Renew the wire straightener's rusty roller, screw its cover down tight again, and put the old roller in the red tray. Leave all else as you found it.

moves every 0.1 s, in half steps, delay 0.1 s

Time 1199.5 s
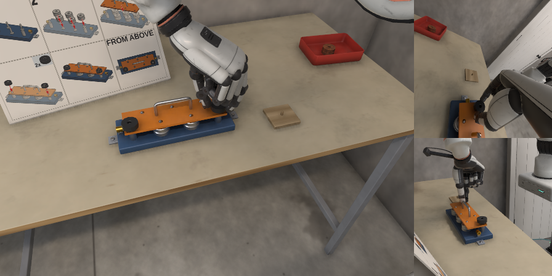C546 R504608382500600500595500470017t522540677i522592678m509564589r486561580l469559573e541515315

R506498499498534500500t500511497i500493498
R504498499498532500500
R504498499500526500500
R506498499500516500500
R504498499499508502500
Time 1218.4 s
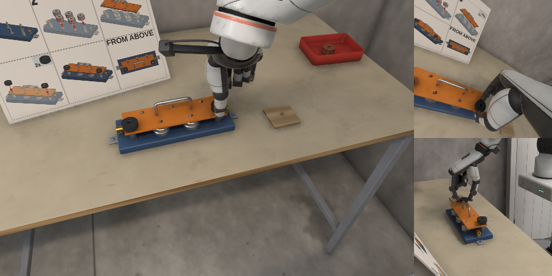C546 R505608381499600500501500600015t522543676i522594678m509564590r485560580l469559573e569485286

R501498498500536498500
R503498497500536500500
R503498497500536500500
R503498497500536498500
R501498498500538498500
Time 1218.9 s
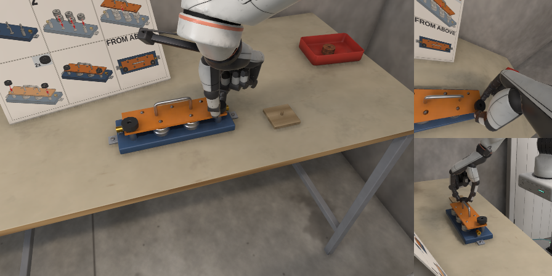C546 R504608381499600500534501594015t522543676i522594678m509564590r485560580l469559573e563487288

R503498497500538498500
R503498497500536498500
R504500499500536498500
R504498499500536500500
R504498499500536500500
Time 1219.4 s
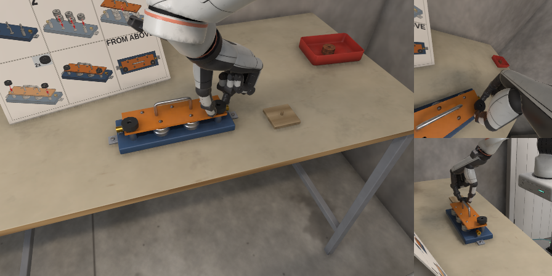C546 R504608381500600500565500576015t523543676i522594678m509564590r485560580l469559573e556492293

R504498499498536499500
R504498499498536499500
R504498499500536500500
R503498497500536500500t498509498m500500499r500501499
R504498499500536500500
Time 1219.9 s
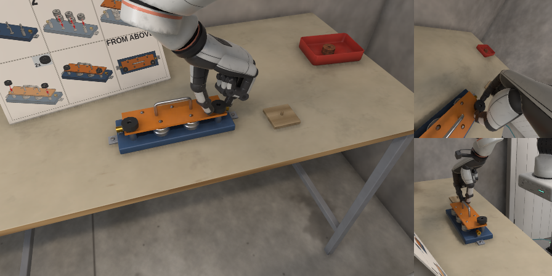C546 R504608381499600501587500550015t523542676i522593678m509564590r485560580l469559573e549497298

R504498499498536500500
R503500497498536499500
R503500497500536498500
R503500497500536500500
R504500499498536500500
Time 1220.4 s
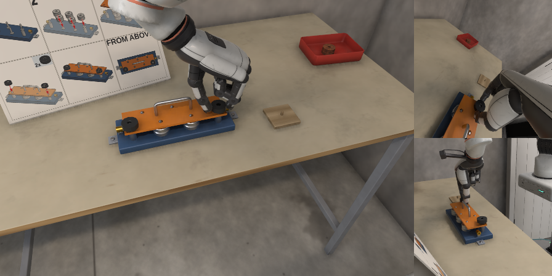C546 R504608381500600501598500517016t522542677i522593678m509564589r486561579l469559572e544504305

R504500499498536500500
R506500499498536500500
R506500499500536500500
R504500499500536500500
R503500497498536500500
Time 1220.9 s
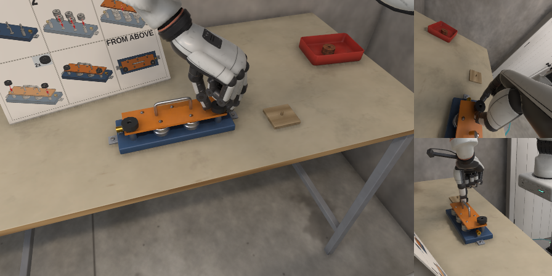C546 R504608382500600501599500486016t521541677i522592678m509564589r486561579l469559572e541511311

R505500497498538500500
R505500497498536500500
R504500499498536500500t500511497i500493498
R504500499498532500500
R505500497500528500500
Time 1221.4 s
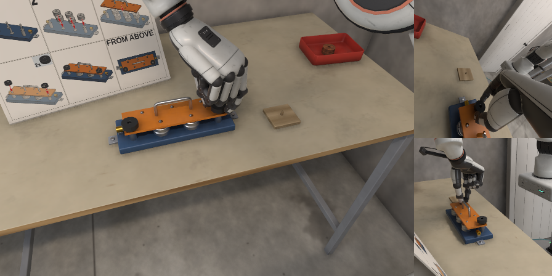C546 R504608382500600500588500453016t521540677i522591677m509564589r486561579l469559572e540518318

R505500497500520500500
R505500497498512500500
hold
hold
R502498500500500500500
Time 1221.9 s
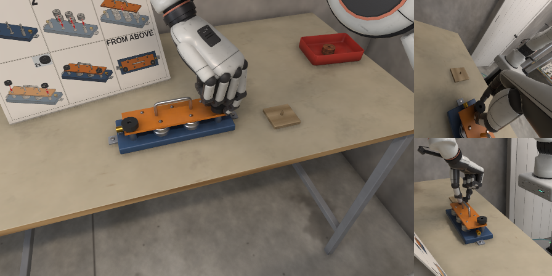C546 R504608382500600500579500439017t521539677i522591677m509564589r486561579l469559572e541521321

hold
R503498497
hold
Rt502510498i501495499
Rt500504500i500498500
Rt500499500i500501500
hold
Rt500499500i500502500
Rt500499500i500503500
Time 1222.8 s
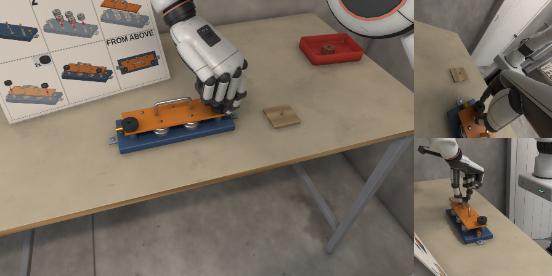C546 R504608382500600500579500439019t521537677i522592677m509564589r486561579l469559572e541521321

Rt500496500i500504500
Rr501500500l499500500
Rm500499503r501499502l500499502
Ri500502501m500499508r501496504l500498505
Rm500497510r499498508l501499504
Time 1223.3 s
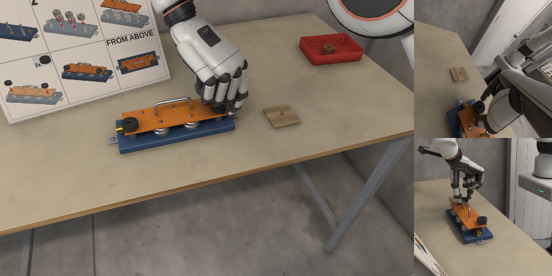C546 R504608382500600500579500439025t521534677i522597677m509563590r487560581l468558574e541521321

R502498500500496500500i499502500m500499510r499499506l501498508
R504500499500490500500m500500507r499499504
R504500499500480500500i500501500m500502505r500500503l501499505
R502498500500470500500m500500503r500500503l501500503
R501496498500462500500m500500503r500500503
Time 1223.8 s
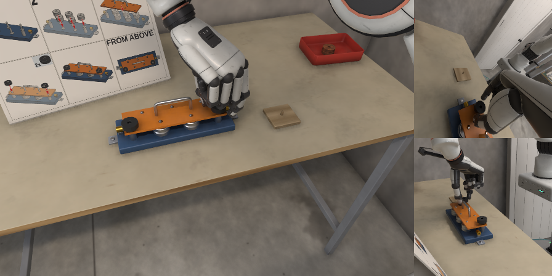C546 R505609382500600499586500448026t521533677i521600678m509562603r486557589l469556583e541520320

R503498497500456500500r500500503
R504498499502454500500r500500503
R502498500502452500500
R502496500502454500500
R502496500500454500500
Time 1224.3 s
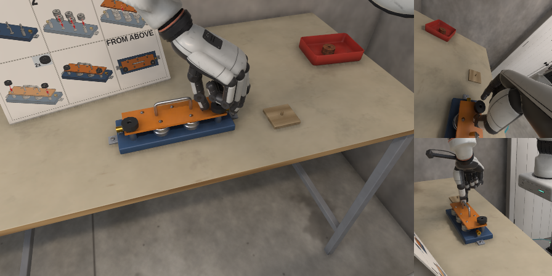C546 R505609382500600500599500484026t521533677i522600678m509561605r486557593l470556584e541512312

R504496499500454500500
R503496497502454501500
R501496498502454501500
R501496498502454500500
R502498500502454500500
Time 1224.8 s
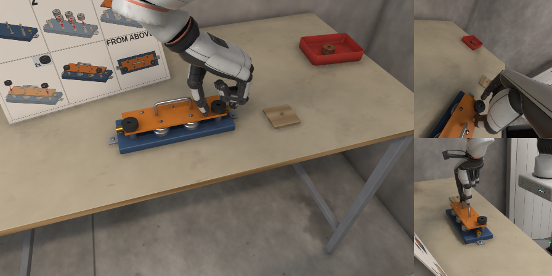C546 R504608381500600500594500533026t521533677i522600678m509561605r486557594l470556584e545503304

R502496500500454500500
R502496500500456500500
R503496497502456501500
R503498497502454501500
R501496498500454502500
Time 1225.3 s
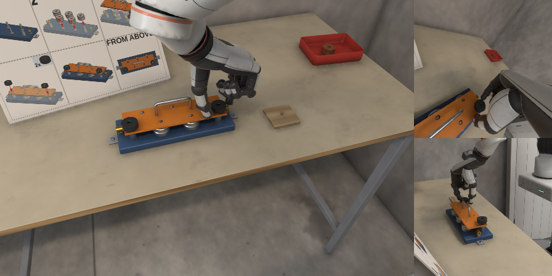C546 R504608381500600500571500570026t521533677i522600678m509561605r486557594l470556584e552495296

R502496500500454502500
R504496499500454502500
R504496499500454502500
R504496499502454501500
R504496499502454501500
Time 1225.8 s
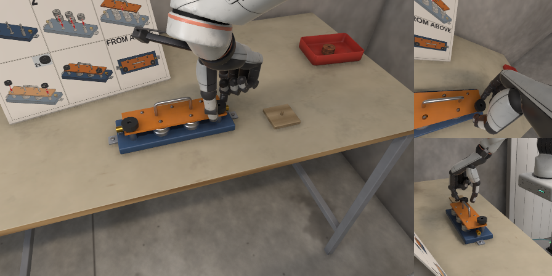C546 R504608381500600499534501594026t521533677i522600678m509562605r486557594l470556584e561489290

R502498500500454502500
R502498500500454502500
R504498501500454502500
R504496499500460502500
R504496499500464502500
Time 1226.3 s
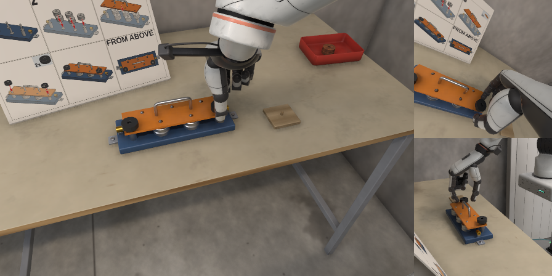C546 R505608380501600500490500600026t521533677i522600678m509562605r486557594l470556584e569485286

R504498501500474502500
R502496501500484502500
R502496501500492502500
hold
hold
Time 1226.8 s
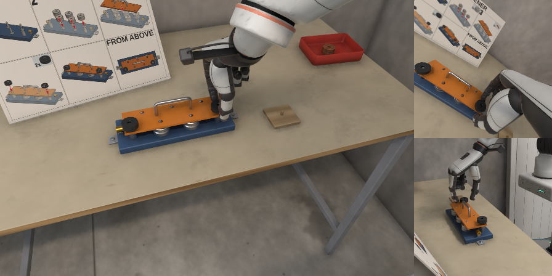C546 R505608381500600500472500596026t521533677i522600678m509562605r486557594l470556584e572484285

Rt500502500i499498500
Rt500508500i499492500
Rt500513500i500487500
Rt500512500i501487500
Rt500500499i501497498
R503500497t501503498i501494497m500500497r500500497l500500498
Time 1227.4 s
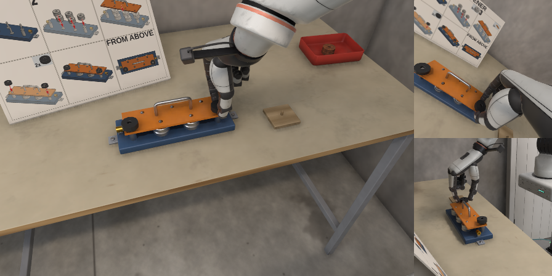C546 R505608381500600500472500596015t521541678i521594680m509562605r486557594l470556584e572484285

Rt501507497i501490496m500499495r500500496l501500496
Rr500500496l501501496
Rt501507498i502488497m500500495r500500496l501501496
Rm500500495r500500496l501501497
Ri502489498r500501496l501501497
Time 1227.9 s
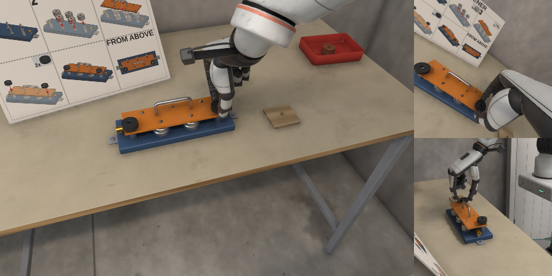C546 R505608381500600500472500596015t521542676i521594678m509561600r486557589l470557580e572484285

Ri501489498m500500496r500501496l500501497
R501498498498504500500m500500496r500501496l500501497
R501498498498508500500
R503498497500514500500m500501496r499501497l500501497
R503498497500522500500
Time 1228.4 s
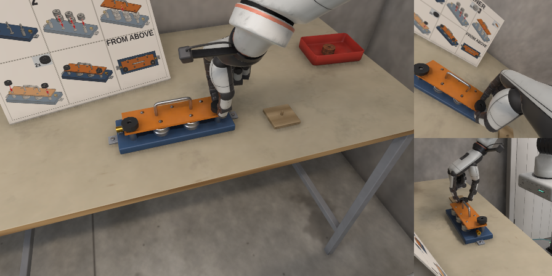C546 R505608381500600500474500597015t521542676i521594678m510561593r486558583l470558575e572484285

R501498496500530500500r499502498l500501498
R501498498500536500500m500502498r500502498
R501498498500538500500
R503500497500538498500
R503500497500536498500
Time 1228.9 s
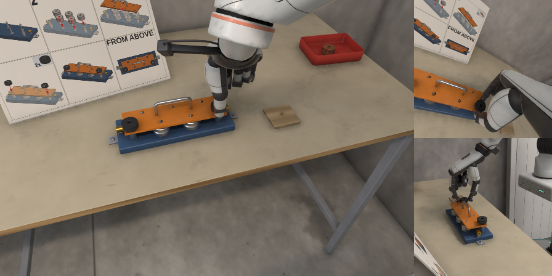C546 R505608381499600500503500600016t522542676i521594678m510564589r486560580l469559572e568485286

R503500497500536498500
R503500495500536498500
R503498497500538498500
R503498497500538500500
R503498497500536500500
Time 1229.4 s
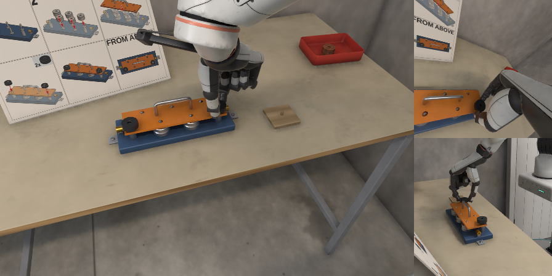C546 R504608381500600500537500593016t522542676i521594678m510564589r486560580l469559572e562488289

R503498497498536499500
R501498498498536499500
R501498498500536500500
R503498497500536500500
R503498497498536499500
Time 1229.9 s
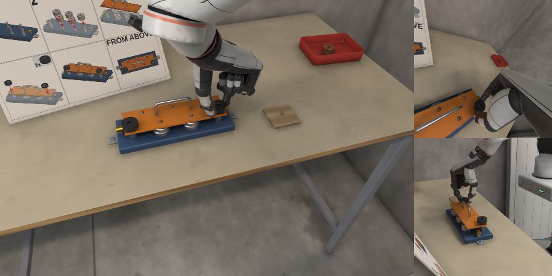C546 R504608381499600500564500577016t523542676i521594678m510564589r486560580l469559572e555493294

R501498498498536499500
R502498500500536500500
R502498500500536500500
R502500500498536500500
R502500501498536500500t499508498r499501500
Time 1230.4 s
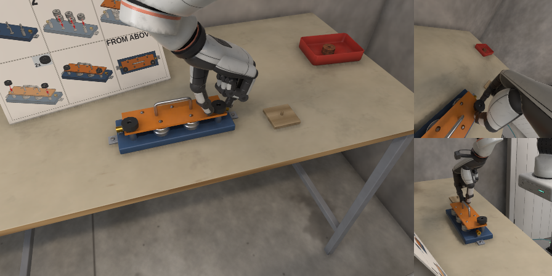C546 R504608381500600501588500548016t522541676i522593678m510564589r486560580l469559572e548498299

R504498501500536500500
R504498499500536500500
R502500500498536500500
R502500500498536500500
R504498499500536500500
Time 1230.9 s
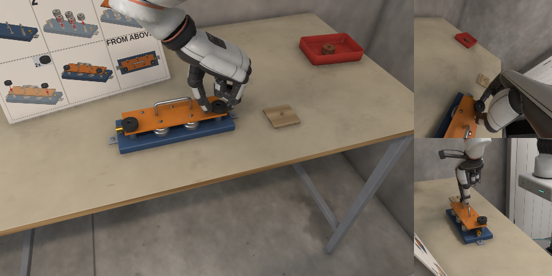C546 R504608381500600500599500515017t521540676i522592678m510564589r485561580l469559572e544505306

R504500499500536500500
R504500499498536500500
R504498499498536500500
R504498499500536500500
R504498499500536500500
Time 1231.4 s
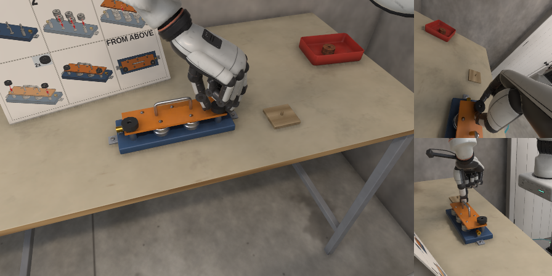C546 R504608382500600500598500481017t520539676i522591678m510564589r485561580l469559572e541513313

R504498499498536500500t503510498i501494498r500501499
R504500499498536500500
R504500499500532500500
R504498499500528500500
R506498499500522502500
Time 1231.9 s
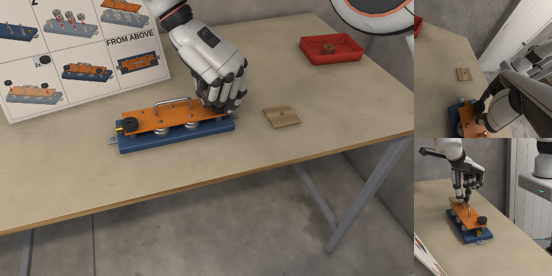C546 R504608382501600500586500449017t521539676i522591677m510564589r486561579l469560572e540519319

R506498500500514502500
hold
hold
R502498500
hold
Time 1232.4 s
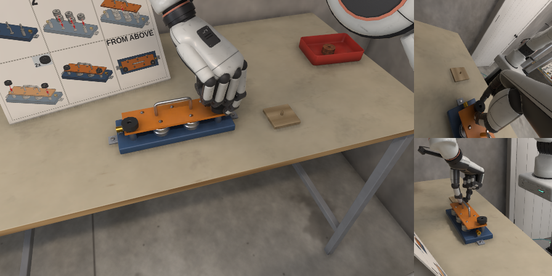C546 R504608382500600500580500439017t521539676i522591677m510564589r486561579l469560572e541521321

R504498499t503511498i500494499
hold
R502498500
hold
hold
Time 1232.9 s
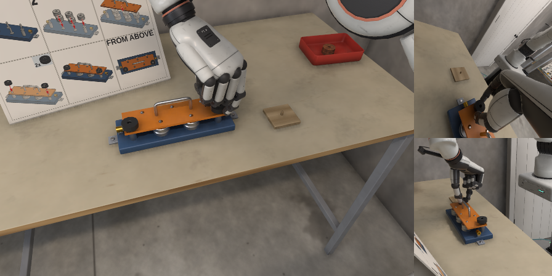C546 R504608382500600500580500440017t521540676i521592678m510564589r486561579l469559572e541521321

hold
Rt502508499i501494499
Rt501503499i500498499
Rt500499500i500501500
Rt500499500i500501500r501500500l499500500
Rt500498500i500502500
Rt500498500i500502500
Rt500495500i500505500m500499502r500499501l501499501
Ri500505500m500499508r499500505l501500502
Rm500497510r499498505l501498504
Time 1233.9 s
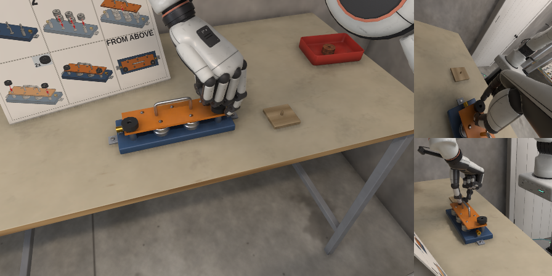C546 R504608382500600500580500440024t521535676i521597678m510563590r487561580l468559573e541521321

Rm499498510r499497510l501497508
Rm499500507l501498505
R504498499500496500500m499502505r500501505
R506498499500490500500m500500503r500500503l501500502
R506496499500480500500m500500503
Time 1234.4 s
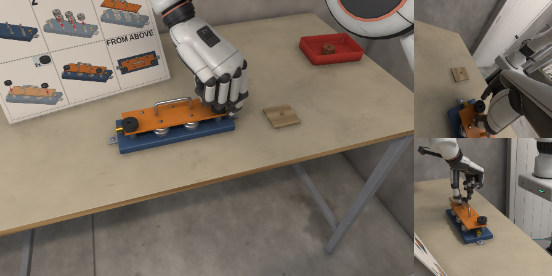C546 R504608382500600500581500442027t521533676i521600678m509562603r486558591l469556580e541521321

R504496499500470500500r500499502l500500502
R502496500500462500500r500499502l500500503
R501498498500456500500
R501498498500452500500
R501498498502454500500l501499501
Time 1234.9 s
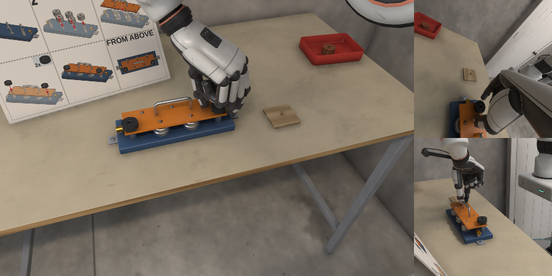C546 R504608382500600499596500472026t521533676i521600678m509561605r486557594l469556584e540516315

R502498500502454500500
R502496500502454500500
R504496499500454500500
R503498497500454500500
R501498498502454500500
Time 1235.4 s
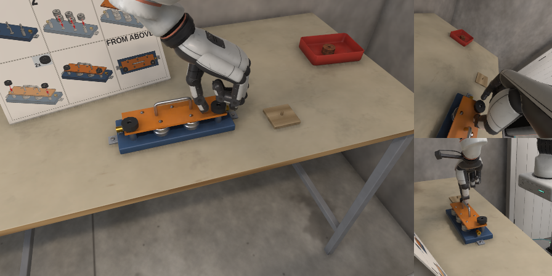C546 R504608382500600499599500516026t521533676i521600678m509561605r486557594l470555585e543507307

R501498498502454500500
R502496500502454501500
R504496499500454502500
R503496497500454500500
R503496497502454500500
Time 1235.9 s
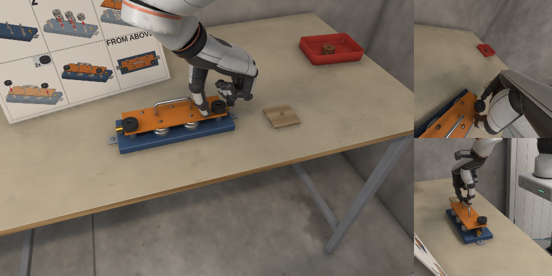C546 R504609381500600499582501557026t521533676i521600678m509561605r486557594l470555585e549498299

R502496500502454501500
R504496499500454502500
R504498499500456502500
R504498499502454501500
R504496499502454501500
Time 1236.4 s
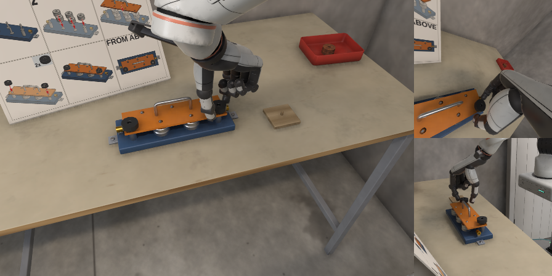C546 R504609381500600499550500587026t521533676i521600678m509561605r486557594l470555585e557491292

R504496499500454502500
R504496499500454502500
R502498500500456502500
R502496500500454502500
R504496501500454502500
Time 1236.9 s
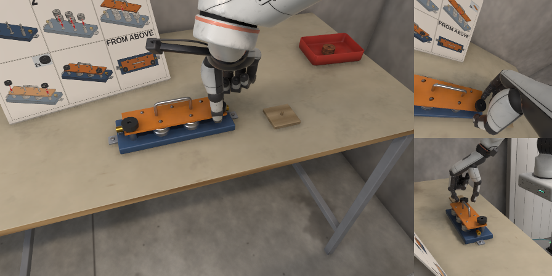C546 R504609380501600499507500600026t521533676i521600678m509561605r486557594l470555585e566486287

R504496501500460502500
R504498501500466502500
R504498499500476502500
R502496500500484502500
hold
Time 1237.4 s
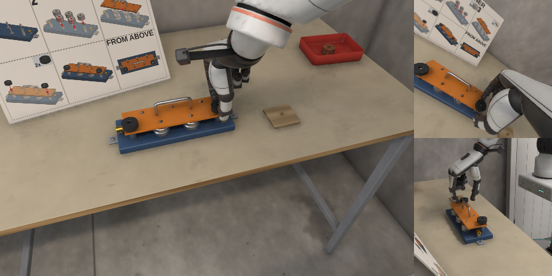C546 R505608380500600500474500597026t521533676i521600678m509561605r486557594l470555585e571484285

R504498501
hold
R502498500t500502500i500498500
Rt500508500i500493500
Rt500512500i500489500
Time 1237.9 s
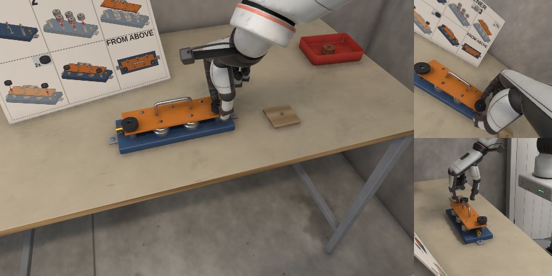C546 R505608381500600500473500596025t521534676i522599678m509561605r486557594l470555585e572484285

Rt500511500i500488500
Rt500499500i500498500r500500499
Rt501501499i501496498m500500498r500501497l500501498
Rt501505498i501492497m500500495r500500496l501500496
Rt501507498i501491497r500500496l501501496
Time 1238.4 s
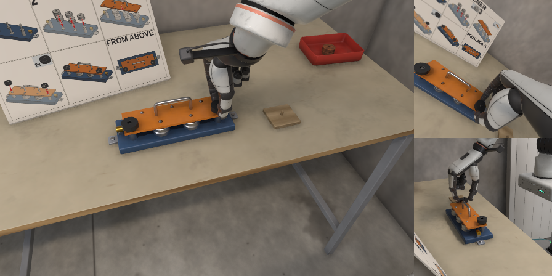C546 R505608381500600500473500596016t521541677i521595679m509562605r486557593l470555584e572484285

Rt501508498i501489497m500500495r500500496l501501496
Rm500500496r500500496l501501496
Ri501489498m500500496r500501496
Rm500500496r500501496l500501497
Rm500500496r500501496l500501497
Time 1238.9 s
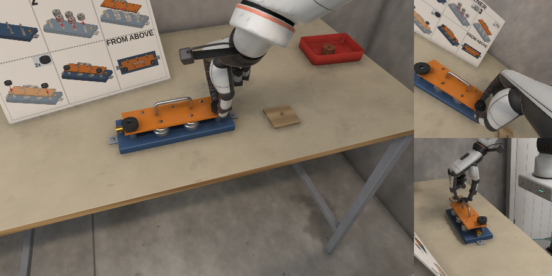C546 R505608381500600500473500596014t522543676i521594678m509562597r486557587l470557578e572484285

Rt500507498m500500496r500501496l500501497
R501498498500502500500m500500496r500501496l500501497
R501498498500508500500
R501498498500516500500m500502498r499502498l500501498
R501498498500524500500
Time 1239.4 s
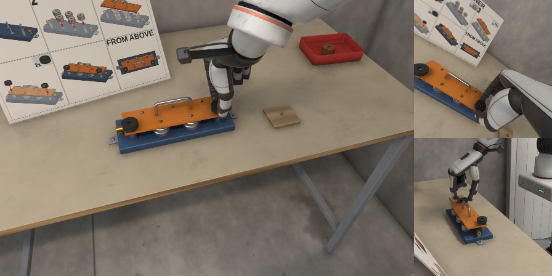C546 R505608381500600500477500597014t521542676i521594678m509562591r486558581l469559573e572484285

R503498497500530500500
R503498497500534500500m500501499r500502499
R503498497500536500500
R503498497500538500500
R503498497500538498500
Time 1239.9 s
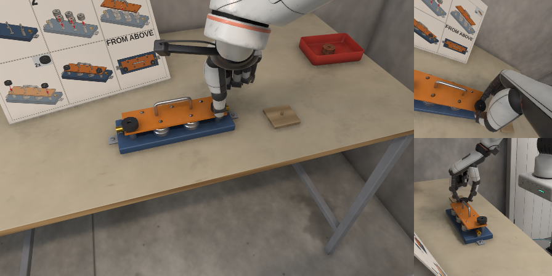C546 R504608381499600500506500600015t521543676i521594678m509564589r486561579l469559572e568485286

R503498497500538498500
R503498497500536498500
R503498497500536500500
R503498497500538500500
R503498497498538499500
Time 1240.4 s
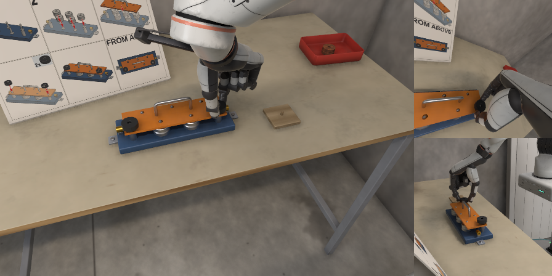C546 R504608381499600501540500592016t522542676i521594678m509564589r486561579l469559572e562488289

R503498497498538499500
R503498497500536498500
R503498497500536500500
R503498497498538500500
R503498497498538499500
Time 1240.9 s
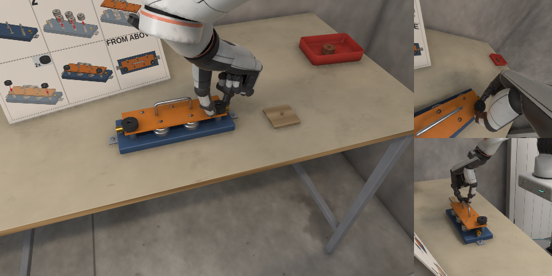C546 R504608381499600501569500572016t522542676i521593678m509564589r486561579l469559572e555493294

R503498497500538498500
R503498497500538500500
R503498497498536500500
R504498499498536500500
R504498499498538500500
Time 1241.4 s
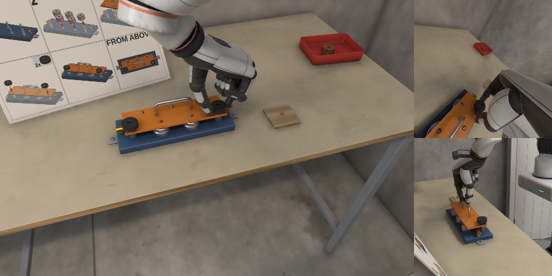C546 R504608381500600500589500545016t522541676i522593678m509564589r486561579l469559572e548499300

R503498497500538500500
R503498497500538500500
R503498497498538500500
R502498500498536500500
R502498500498536500500
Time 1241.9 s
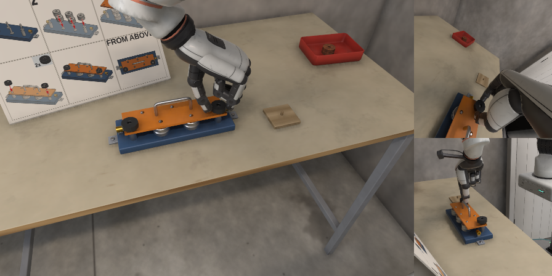C546 R504608381500600500599500511016t521541676i522592678m509564589r486561579l469559572e544505306

R503500497500536500500
R503498497500536500500
R503498497498538500500
R504498501498536500500
R504498501500536500500t502510498i501493498
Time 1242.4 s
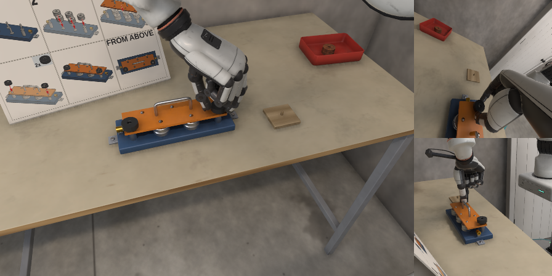C546 R504608381500600500597500476016t519540676i522591678m509564589r486561579l469559572e541513313

R504498501500536500500
R504498501500536502500
R505498503500534502500t506510499
R505498503500528500500
R507498502500520500500
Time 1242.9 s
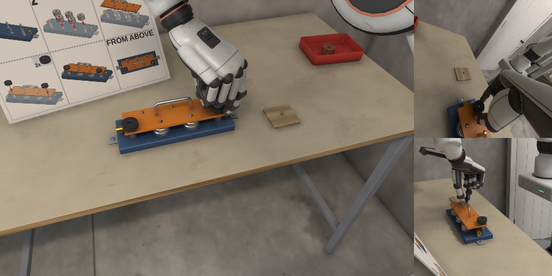C546 R504608381500600500584500446016t517541676i522590677m509564589r486561579l469559572e540519319

R507498502500514500500
Rt508510498i500495499
R504498499500498500500
hold
hold
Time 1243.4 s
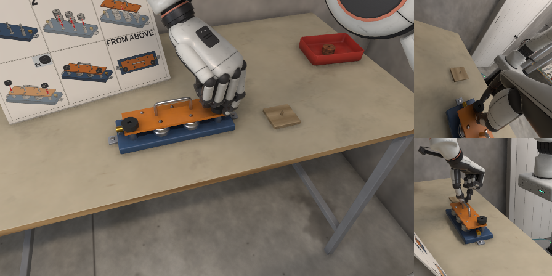C546 R504608381500600500580500441015t518541677i522590677m509564589r486561579l469559572e540521320

Rt508510498
hold
R502498500500500500500
hold
Rt506511498
hold
Rt505508498
Rt502504499i500498499
Rt500499500i500501500
Rt500499500
